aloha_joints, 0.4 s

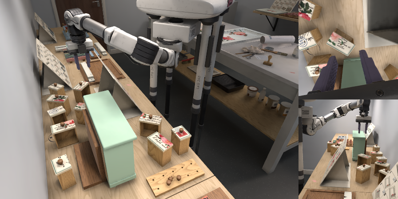R joints -13 113 72 104 63 101 22, 552 -313 309, 0 -1 -100, -87 49 -1, 39. Torso joints 668. Base. Camera 1205 406 718, -73 -40 -55, -48 88 0
[-0.222, 1.970, 1.249, 1.815, 1.102, 1.756, 0.380, 0.36, 0.668, 0.000, 0.000, 0.000]

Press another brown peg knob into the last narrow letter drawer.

[-0.440, 1.922, 1.169, 1.860, 1.108, 1.828, 0.485, 0.30, 0.668, 0.000, 0.000, 0.000]
